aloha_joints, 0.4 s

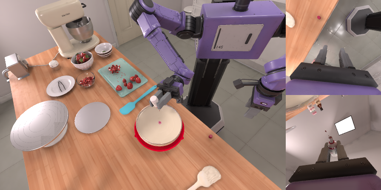R joints 147 47 16 130 -27 108 -68, 564 -362 1136, 86 -50 10, 46 84 28, 25. L joints 131 4 52 78 -15 -88 148, 517 -3 1065, 0 0 -100, -94 34 0, 40. Torso joints 755. Camera 883 -318 1593, -61 -17 -78, -15 98 -10
[2.283, 0.068, 0.914, 1.359, -0.260, -1.536, 2.585, 0.43, 2.559, 0.814, 0.282, 2.272, -0.477, 1.884, -1.180, 0.26, 0.755]

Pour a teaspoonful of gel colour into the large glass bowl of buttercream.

[2.283, 0.069, 0.914, 1.358, -0.260, -1.537, 2.584, 0.43, 2.565, 0.874, 0.296, 2.276, -0.469, 1.839, -1.123, 0.19, 0.754]
